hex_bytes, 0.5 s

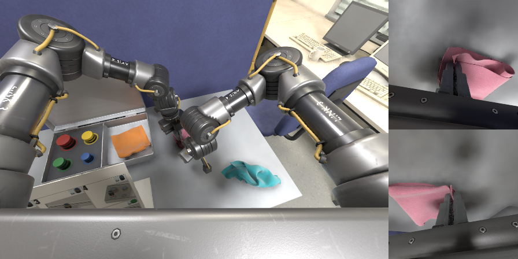R -27 575 277, -23 91 34, -70 9 -71, 4. L -69 577 346, 17 97 -19, 79 -2 62, 3. Base. Head 0 56. Camera 598, 0 83 56, 100 0 0

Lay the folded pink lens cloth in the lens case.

79E7986FF800800800FD37C185D6F3800800800F90800800800800800
